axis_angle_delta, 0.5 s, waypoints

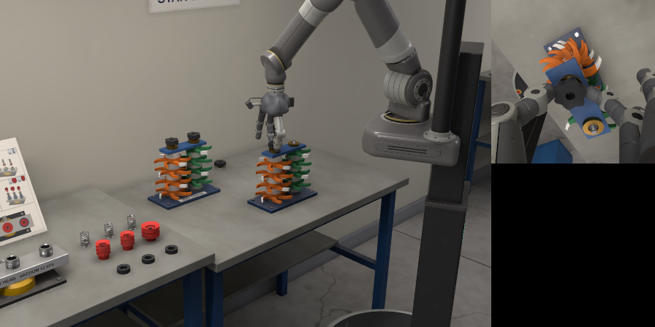R 479 42 227, 0 0 -100, 58 -82 0, 40, tips 0 -36 175, 30 95 177, 0 27 178, -30 102 174. Base. Camera -154 1955 903, 34 -87 -35, -93 -36 1

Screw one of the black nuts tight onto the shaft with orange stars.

position: 0.2 0.3 0.1; rotation: 0.01 0.00 1.00 58.0; gripper: 6.1; thumb: 0.0 -0.9 0.0; index: 0.0 2.3 -1.4; middle: 0.0 1.1 0.0; ring: 0.0 1.8 -1.3
base: 0.0 0.0 0.0
